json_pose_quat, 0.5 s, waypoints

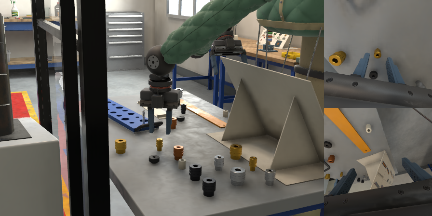R 377 26 181, 12 56 -82, -98 21 0, 110. L 776 259 69, 0 0 -100, -79 61 0, 40. Base. Camera 1263 1332 462, -40 -88 -27, -91 41 1
{"right": {"position": [0.377, 0.026, 0.181], "rotation": [0.234, -0.599, 0.743, 0.188], "gripper": 0.110}, "left": {"position": [0.776, 0.259, 0.069], "rotation": [0.002, 0.443, -0.896, 0.001], "gripper": 0.040}, "base": [0.000, 0.000, 0.000]}

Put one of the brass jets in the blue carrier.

{"left": {"position": [0.777, 0.258, 0.031]}}
